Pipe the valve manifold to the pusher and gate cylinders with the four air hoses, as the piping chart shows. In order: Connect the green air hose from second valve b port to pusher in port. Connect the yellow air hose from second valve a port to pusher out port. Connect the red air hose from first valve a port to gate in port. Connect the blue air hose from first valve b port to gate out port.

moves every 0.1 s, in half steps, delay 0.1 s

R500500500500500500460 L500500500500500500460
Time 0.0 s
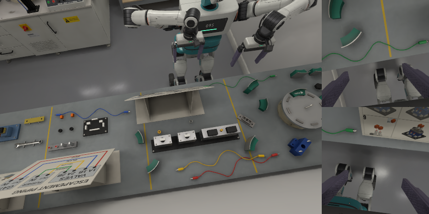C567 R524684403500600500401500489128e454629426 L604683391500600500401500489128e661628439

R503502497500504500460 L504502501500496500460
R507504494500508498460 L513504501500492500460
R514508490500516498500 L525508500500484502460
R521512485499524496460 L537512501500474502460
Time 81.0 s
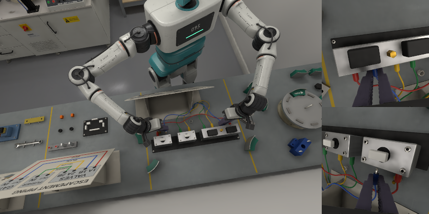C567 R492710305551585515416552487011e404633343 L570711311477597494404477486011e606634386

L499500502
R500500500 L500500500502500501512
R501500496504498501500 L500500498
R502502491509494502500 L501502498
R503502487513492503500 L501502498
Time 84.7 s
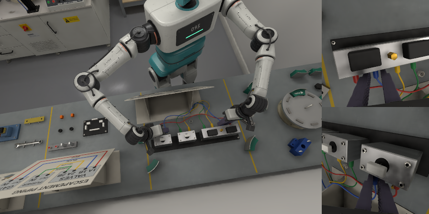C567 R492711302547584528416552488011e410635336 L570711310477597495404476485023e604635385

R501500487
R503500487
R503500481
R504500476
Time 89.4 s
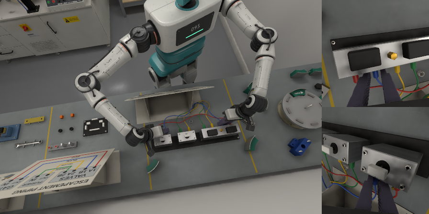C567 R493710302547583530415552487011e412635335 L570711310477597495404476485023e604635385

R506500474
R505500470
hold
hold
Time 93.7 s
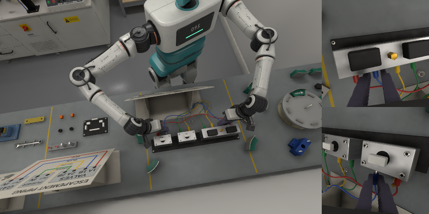C567 R492711303551585513416552488011e404634343 L570711310477597495404476485023e604635385

R503500487
R502500485
R502500481498502499500
R505500472493504498500
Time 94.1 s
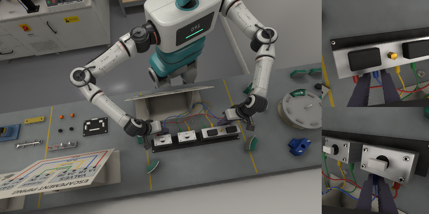C567 R492711301551585513416552487011e405634341 L570711310477597495404476485023e604635385

R506500468493504498500
R505498468494504499500
R505498470
hold
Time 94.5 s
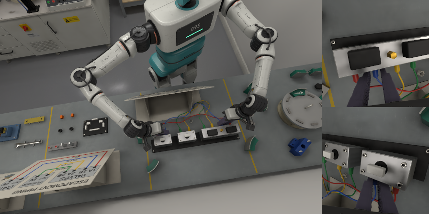C567 R493711298551585512415552488011e406634340 L570711310477597495404476485023e604635385

hold
R502500485493504498500
R502500491
R502498500
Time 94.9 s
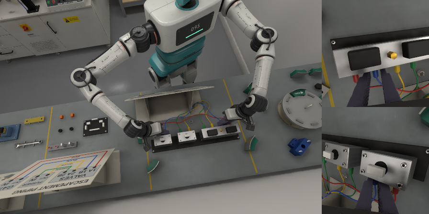C567 R493711298551585510416552487011e405634341 L570711310477597495404476485023e604635385

R501498506
R499498506
hold
hold
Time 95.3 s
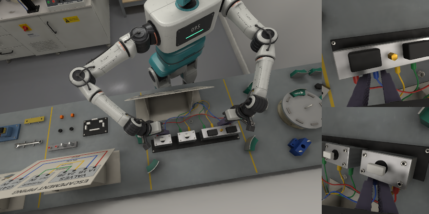C567 R493711298552585508416552488011e405634342 L570711310477597495404476485023e604635385

R500500500
R501500496500500500512
hold
hold
hold
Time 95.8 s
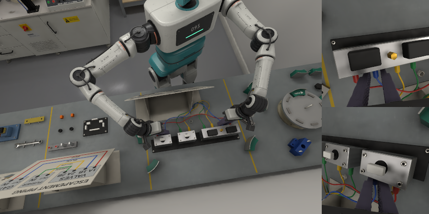C567 R493711298551585508416552488011e405634342 L570711310477597495404476485023e604635385

hold
hold
R498500500 L500498500
R494492501 L502492500
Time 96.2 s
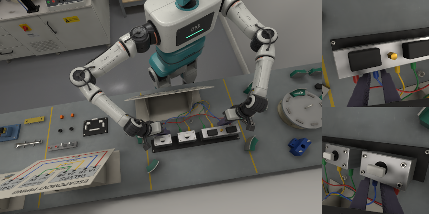C567 R493711298552585508416552488023e405634342 L570711310477597495404476485023e604635385

R488480501 L504482501
R480462501 L509466502
R471448501502498500527 L511452503500500500527
R469434499504498501500 L516436504
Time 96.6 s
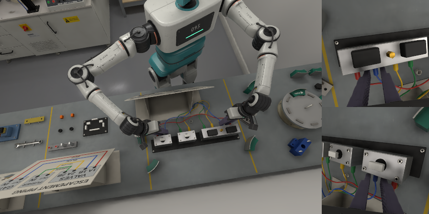C567 R487701298552585509416552487023e402632345 L572702310477597495404476485023e606631386

R472422496505498503500 L520424505e510450508
R479410499 L524410504500500498500e508448508
R487402497 L526402504e504452507
R491402498500500498500 L523402503e495452505
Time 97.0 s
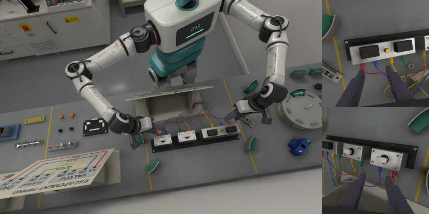C567 R484684297551586510415552488050e401631347 L576685311478597494404477485050e608620388

R496412501498502499500 L519410502
R499434502496502499500 L511432502
R500458502 L508456500500500502500
R500480500 L504480501
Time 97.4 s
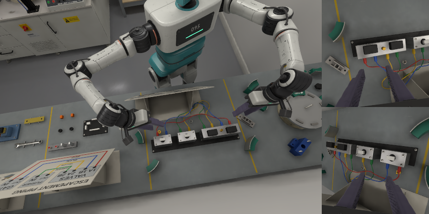C567 R483668298551585507416552487050e401630348 L579669311477597494404476485050e606613389

L502494500
hold
hold
hold
hold
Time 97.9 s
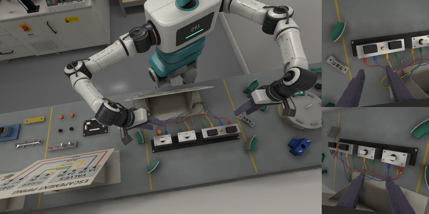C567 R483668298552585508416552487050e401630347 L580668311477597494404476485050e606613389

R500502500 L499500502
L499498502
hold
R500500498
hold
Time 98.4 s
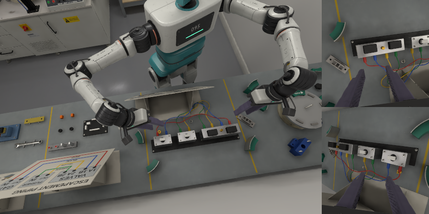C567 R483668298552585508416552487050e401630347 L580668312477597494404476485050e606613389

hold
hold
hold
hold
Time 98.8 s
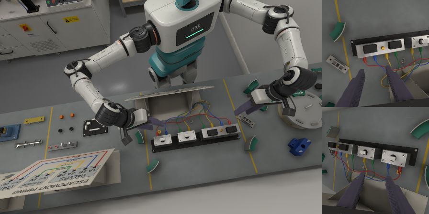C567 R483668297552585508416552487050e401630347 L580668312477597494404476485050e606613389

hold
hold
hold
hold
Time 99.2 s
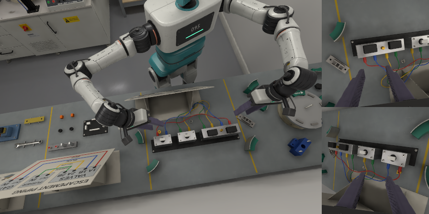C567 R483668297552585508416552487050e401630347 L580668312477597494404476485050e606613389

done
